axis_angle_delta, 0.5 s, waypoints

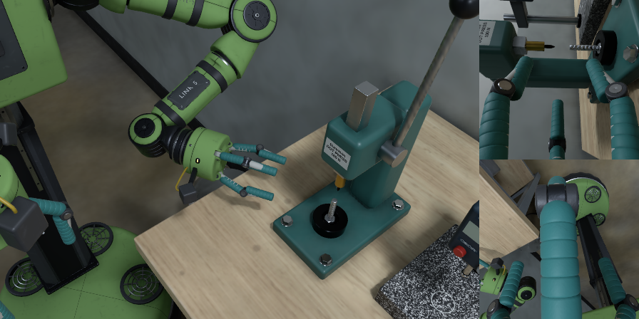R 480 -66 264, 0 0 -100, 0 -100 0, 102. L 459 319 117, 86 50 -1, 24 -44 -86, 61. Camera 812 -36 720, -51 41 -75, 61 79 1

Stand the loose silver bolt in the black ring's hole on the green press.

right position: 0.1 0.0 0.0
left position: -0.5 -0.2 0.6; rotation: 0.54 -0.71 0.44 0.4
